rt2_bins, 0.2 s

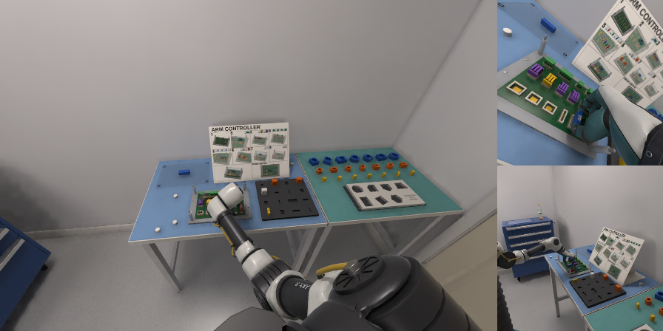R 556 -308 49, 0 0 -100, 86 -51 0, 12, tips 15 27 124, 15 64 125, 7 45 63, -10 42 56, -22 42 51. Base. Head -36 40. Camera 68 -53 761, 61 -45 -65, -59 -81 1

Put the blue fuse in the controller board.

0 128 127 127 129 127 128 255 128 128 128 128 128 128 128 128 128 128 128 128 128 128 128 128 128 128 128 128
